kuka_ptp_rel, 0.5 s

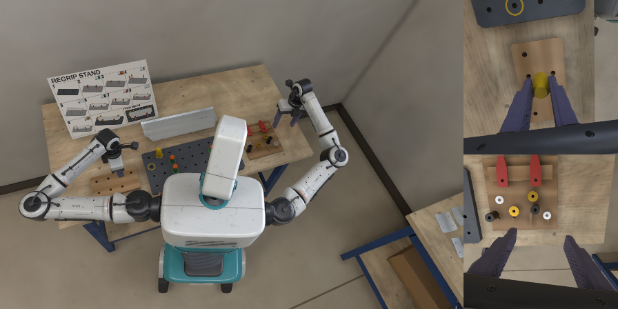R joints 100 49 -81 79 -87 108 -160, 519 -337 188, 0 0 -100, 18 -98 0, 77. L joints 93 96 -84 136 97 -97 -29, 275 375 97, -1 0 -100, -93 -36 1, 25. Torso joints 359. Base. Camera -293 88 1328, 48 -14 -87, -1 -99 15

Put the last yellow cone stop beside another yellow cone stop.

R: PTP_REL {A1 -0.10, A2 0.02, A3 -0.03, A4 0.03, A5 -0.03, A6 -0.11, A7 -0.01}
L: PTP_REL {A1 1.08, A2 -20.96, A3 -3.19, A4 -4.75, A5 -1.00, A6 2.24, A7 16.07}
L: GRIP(0.0)
SET_torso({t1 0.9})
